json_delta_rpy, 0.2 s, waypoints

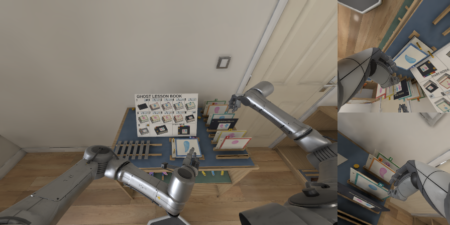R 628 -567 977, 0 0 -100, 98 -19 0, 18, tips 16 33 134, 25 68 135, 6 68 135, -11 68 132. L 406 -203 922, 82 -56 -8, 19 14 97, 19, tips 16 -33 134, 25 -68 136, 7 -68 136, -11 -43 71. Base. Head -12 41. Camera 137 -21 1470, 73 -15 -66, -20 -98 0

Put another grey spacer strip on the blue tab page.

{"right": {"position": {"x": 0.1, "y": -0.2, "z": -0.1}, "thumb": {"thumb_x": -0.3, "thumb_y": -0.2, "thumb_z": 0.0}, "index": {"index_x": 0.0, "index_y": 0.2, "index_z": 0.1}, "middle": {"middle_x": 0.0, "middle_y": 0.0, "middle_z": 0.3}}, "left": {"position": {"x": 9.4, "y": 17.3, "z": 2.0}, "rotation": {"roll": 0.2, "pitch": 6.7, "yaw": 6.3}, "grip": 0.21, "thumb": {"thumb_x": 0.0, "thumb_y": 1.7, "thumb_z": 0.0}, "index": {"index_x": 0.0, "index_y": -1.7, "index_z": 0.0}, "middle": {"middle_x": 0.0, "middle_y": -1.1, "middle_z": 0.0}, "ring": {"ring_x": 0.0, "ring_y": 0.2, "ring_z": 0.0}}}
